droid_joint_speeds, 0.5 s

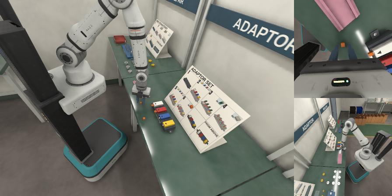R joints 60 40 131 -1 9 -84, 248 -331 823, 0 0 -100, 41 -91 0, 29. Torso joints 555. Base. Camera -263 -694 1480, 61 37 -70, 58 -81 7

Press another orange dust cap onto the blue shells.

[0.00, 0.04, -0.01, 0.00, -0.03, -0.01, 0.78, 0.000, 0.000, 0.000, 0.000]
